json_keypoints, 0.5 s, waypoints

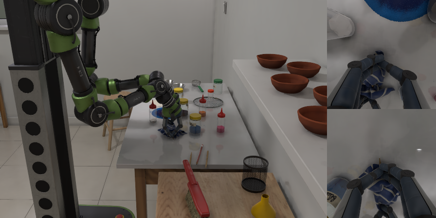R 438 111 20, 1 -3 -100, -99 -17 0, 0, tips 0 -5 144, 12 4 146, -12 5 146. L 425 243 22, 0 0 -100, 95 30 0, 0, tips 0 2 141, 12 -3 143, -12 -7 145. Base. Camera 507 -1347 728, -7 93 -37, 100 7 -1
{"right": {"points": [437.0, 114.5, 140.3, 447.6, 113.0, 20.3, 427.9, 109.6, 20.3], "thumb": [0.0, -5.1, 144.3], "index": [11.5, 4.1, 145.8], "middle": [-11.5, 4.6, 145.8]}, "left": {"points": [424.7, 243.8, 142.1, 434.1, 246.5, 22.1, 415.0, 240.5, 22.1], "thumb": [0.0, 2.2, 141.0], "index": [11.5, -2.6, 143.1], "middle": [-11.5, -7.0, 145.1]}, "base": [0.0, 0.0, 0.000]}

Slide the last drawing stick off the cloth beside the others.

{"right": {"points": [437.6, 113.4, 140.3, 447.8, 112.8, 20.3, 428.1, 109.4, 20.3], "thumb": [0.0, -2.3, 143.2], "index": [11.5, 2.1, 144.8], "middle": [-11.5, 3.2, 145.4]}, "left": {"points": [425.3, 243.4, 142.8, 434.8, 246.0, 22.8, 415.7, 240.0, 22.9], "thumb": [0.0, -10.0, 134.6], "index": [11.5, 6.6, 138.7], "middle": [-11.5, 7.7, 138.0]}, "base": [0.0, -0.1, 0.000]}
